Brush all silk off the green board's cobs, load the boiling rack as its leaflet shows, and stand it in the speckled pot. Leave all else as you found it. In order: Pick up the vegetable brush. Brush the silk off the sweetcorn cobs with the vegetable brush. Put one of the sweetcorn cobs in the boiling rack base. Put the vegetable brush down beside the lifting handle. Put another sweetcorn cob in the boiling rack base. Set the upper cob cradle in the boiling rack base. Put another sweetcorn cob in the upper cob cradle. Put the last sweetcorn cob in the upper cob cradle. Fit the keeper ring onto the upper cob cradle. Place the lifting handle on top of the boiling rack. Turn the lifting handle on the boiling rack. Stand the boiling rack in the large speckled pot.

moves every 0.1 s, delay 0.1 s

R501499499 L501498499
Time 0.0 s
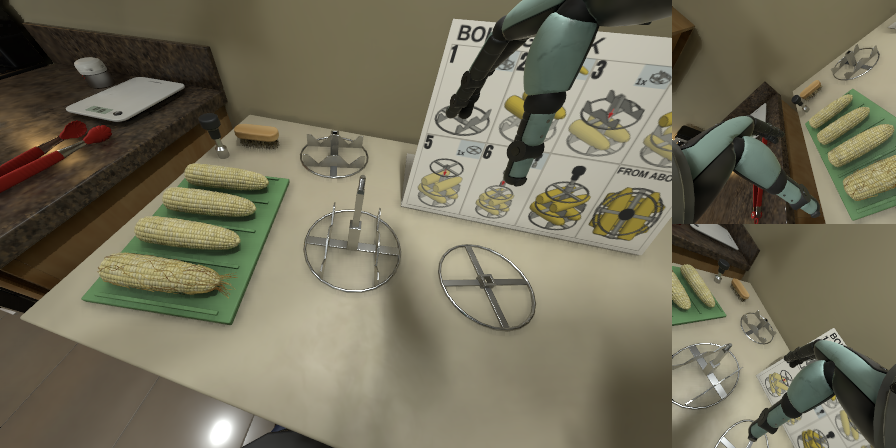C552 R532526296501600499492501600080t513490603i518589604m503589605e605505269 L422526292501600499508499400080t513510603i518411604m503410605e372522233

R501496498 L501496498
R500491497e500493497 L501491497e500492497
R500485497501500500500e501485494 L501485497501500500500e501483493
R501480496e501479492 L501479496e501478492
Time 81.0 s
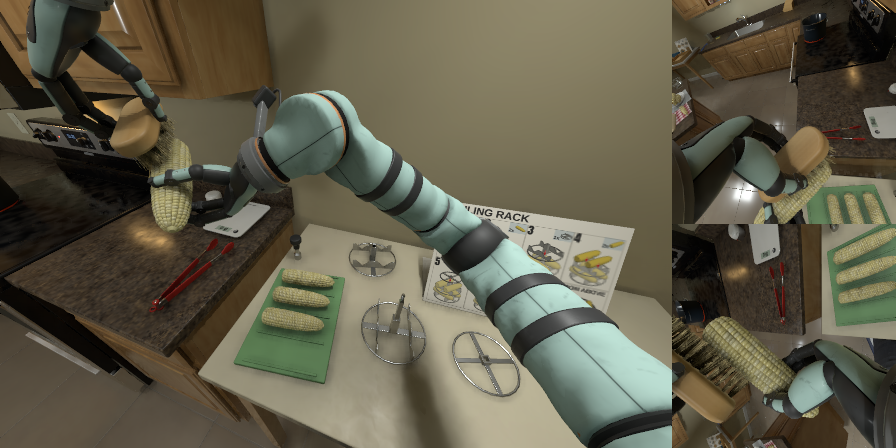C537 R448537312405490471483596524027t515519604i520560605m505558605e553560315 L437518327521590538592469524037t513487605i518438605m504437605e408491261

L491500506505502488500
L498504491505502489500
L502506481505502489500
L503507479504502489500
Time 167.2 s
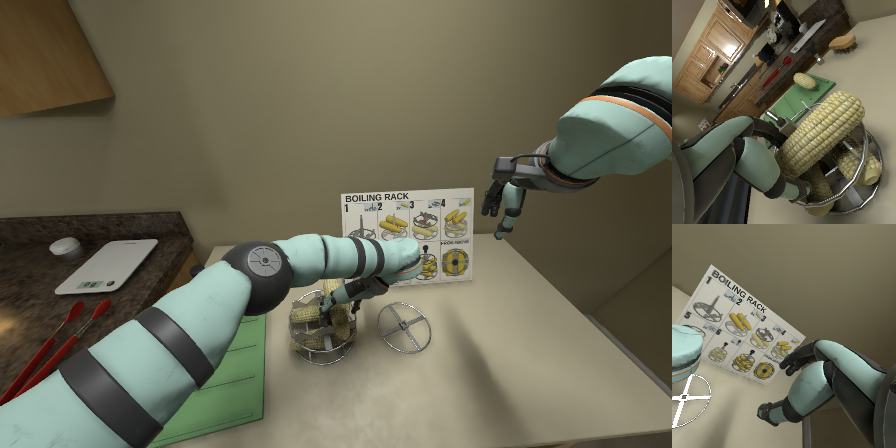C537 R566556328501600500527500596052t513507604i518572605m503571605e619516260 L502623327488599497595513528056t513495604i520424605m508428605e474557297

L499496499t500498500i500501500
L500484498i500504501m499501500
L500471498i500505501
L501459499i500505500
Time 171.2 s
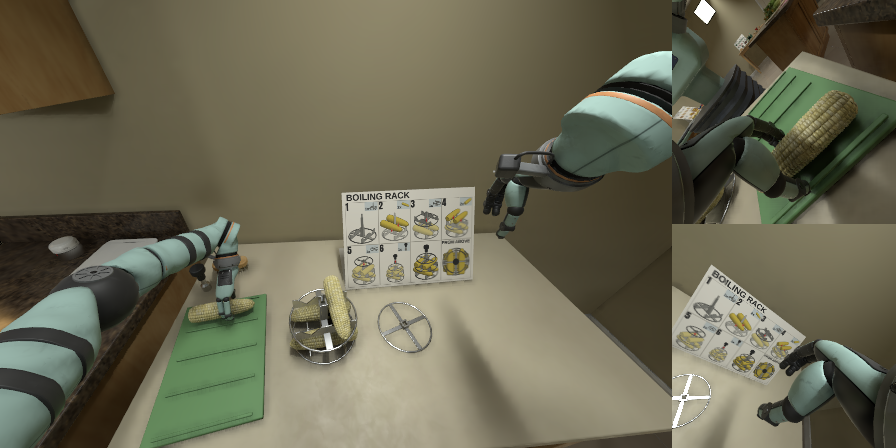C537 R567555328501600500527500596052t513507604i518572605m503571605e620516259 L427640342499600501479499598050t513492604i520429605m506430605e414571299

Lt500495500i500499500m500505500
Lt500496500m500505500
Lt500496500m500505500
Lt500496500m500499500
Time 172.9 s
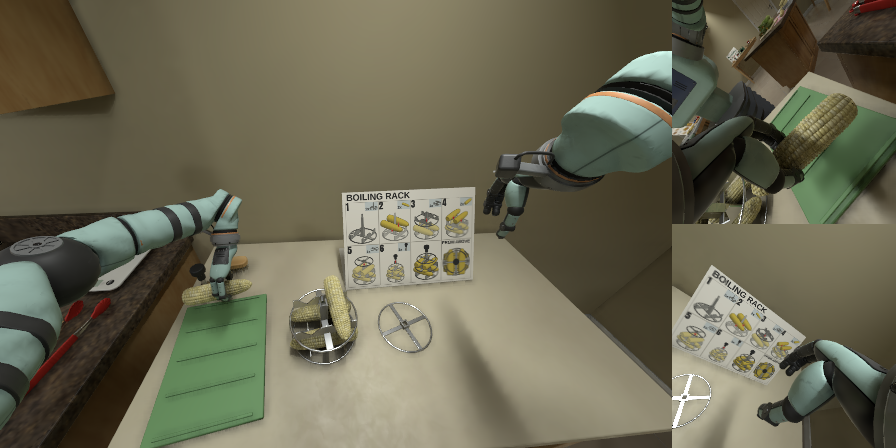C537 R567555327501600500527500596052t513507604i518572605m503571605e620516259 L433618340499600502494498600031t513480604i519436605m505438605e409555299

L536468483499531500500
L536474482499531500500
L537481482500531500500e524482506
L538488483500531500500e527487506
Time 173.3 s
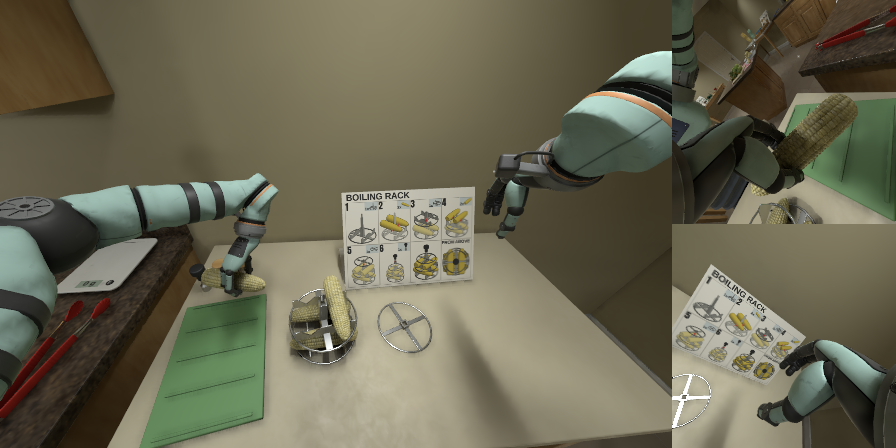C537 R566555327501600499527500596052t513507604i518572605m503571605e620516259 L448604333500600502539498592031t513480604i519436605m505438605e416542300

L539493483499531500500e530490506
L539496482499531500500e532490505
L538498483500530500500e531490503
L535497485501527500500e530492502
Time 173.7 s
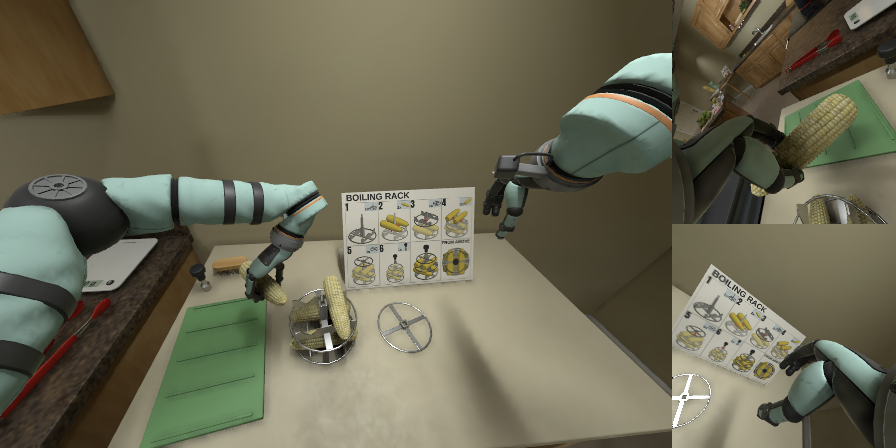C537 R567555328501600499527500596052t513507604i518572605m503571605e620516259 L466602327501600501578499563030t513480604i519436605m505438605e428537302

L529498487500522500500
L521498490500517499500
L512498493500510499500
L503498496500504500500
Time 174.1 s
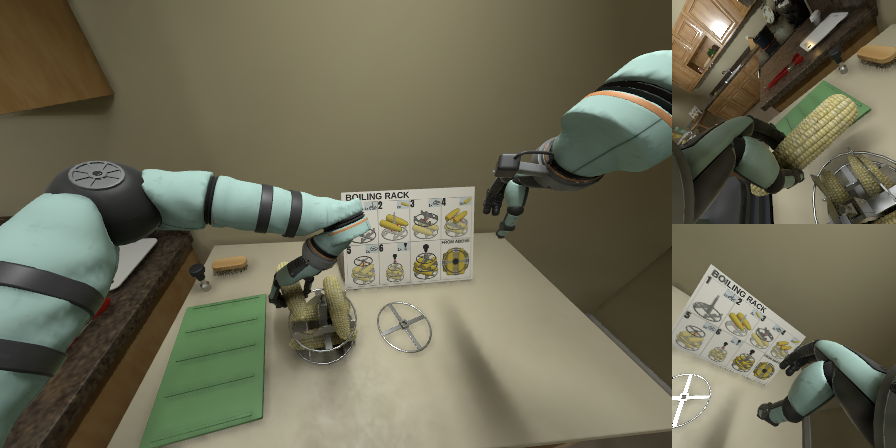C537 R566555328501600500527500596052t513507604i518572605m503571605e619516259 L479601321501600501595499532030t513480604i519436605m505438605e438534303

hold
L499498499
hold
L501504500
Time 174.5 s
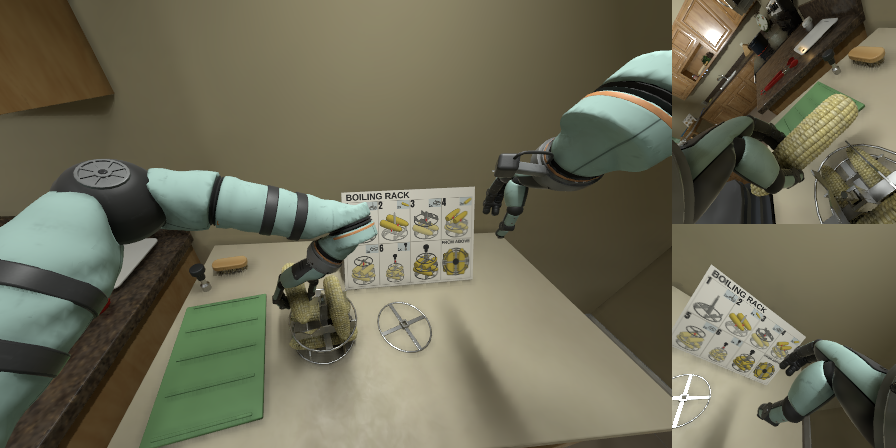C537 R566555328501600500527500596052t513507604i518572605m503571605e620516259 L480601321501600501596499528030t513480604i519436605m505438605e440533303

L505516501
L507524502
L506526502
L504525501
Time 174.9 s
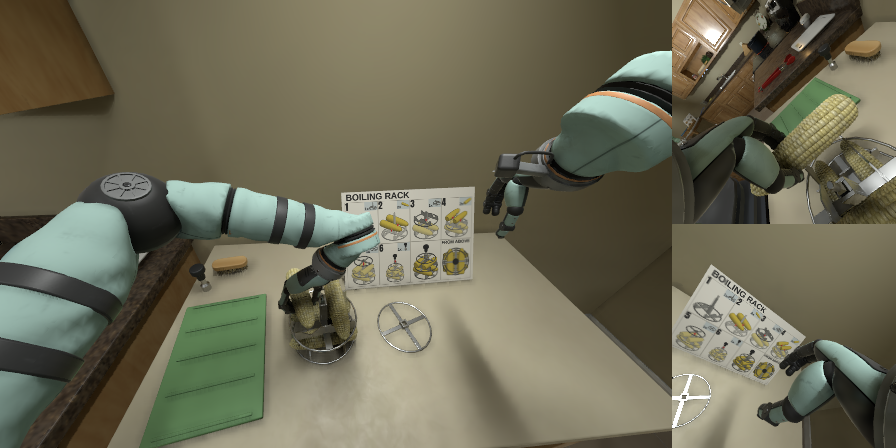C537 R566555328501600500527500596052t513507604i518572605m503571605e620516259 L483608322501600500596499528030t513480604i519436605m505438605e443538304

L502522499
L500518498
L499516498t503462481i499520495
L499511499
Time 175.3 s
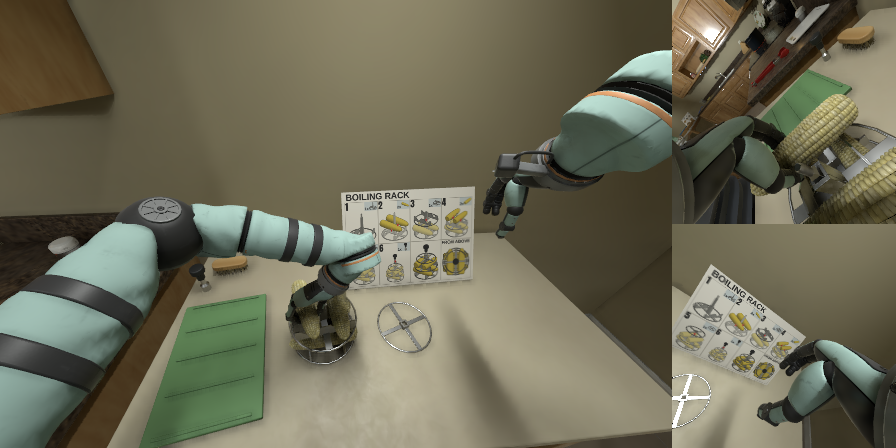C537 R566555327501600500527500596052t513507604i518572605m503571605e620516259 L484619322501600500596499528030t513480604i519436605m505438605e445546305

L500504499
hold
L499498499501500499500
hold
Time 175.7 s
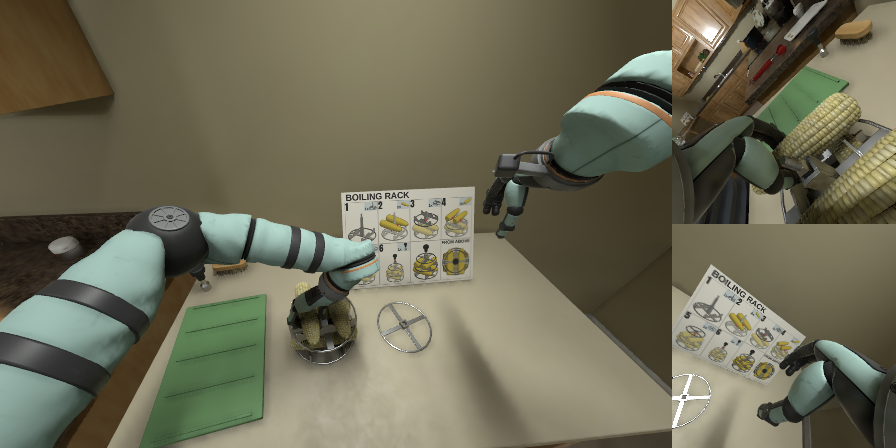C537 R566555328501600500527500596052t513507604i518572605m503571605e620516259 L484623322501600501596499528030t511480604i520437605m505438605e446549305

hold
Rt499506500i500494500m500495500 Lt502479493i499510498m500512496
Lt501500500i500500501m500501500
Rm500495500 Lt500501500i500499500m500499500
